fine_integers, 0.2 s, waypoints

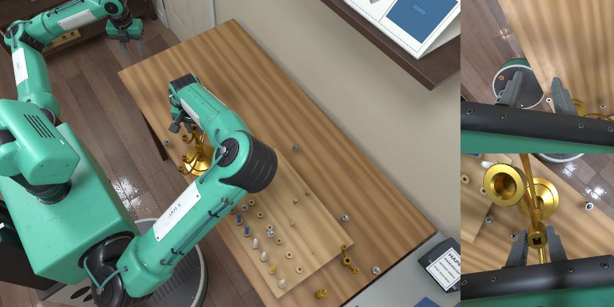R 455 77 220, 1 0 -100, -66 75 0, 27. L 445 450 284, 0 0 -100, 80 -60 0, 44. Base. Camera 226 -487 1146, 26 40 -88, 81 -58 -3
45528,7737,22050,-11082,29321,25,2736,44497,45046,28405,28084,14034,-55,4391,0,0,0

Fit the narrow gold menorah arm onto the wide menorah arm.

45442,7768,18761,-11118,29360,46,1840,44524,45068,28379,28081,14032,-51,4391,-1,-15,4
